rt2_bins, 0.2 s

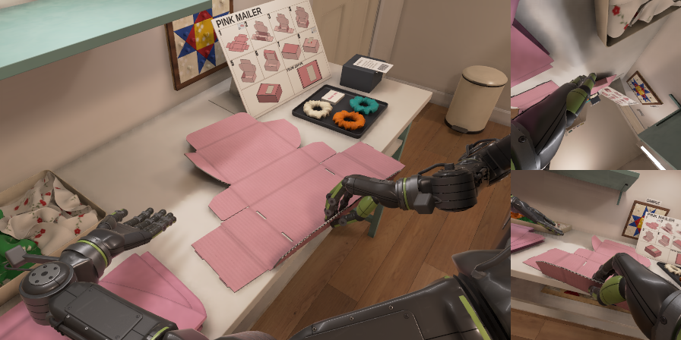R 347 44 50, 36 44 -83, 93 -8 36, 0, tips 16 38 123, 20 51 124, 5 51 125, -12 50 121, -28 49 109. L 615 294 151, 33 -81 48, -14 46 87, 29, tips 55 -104 74, 27 -143 97, 4 -153 102, -18 -145 97, -39 -121 88. Base. Camera 135 528 596, 50 -58 -64, -76 -65 0

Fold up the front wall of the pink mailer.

0 128 128 128 128 128 128 255 128 128 128 128 127 128 128 127 128 128 128 128 128 128 128 128 128 128 128 128 128 178 128 128 128 128 128 128 128 128 128 128 128 128 128 128 128 128 128 128
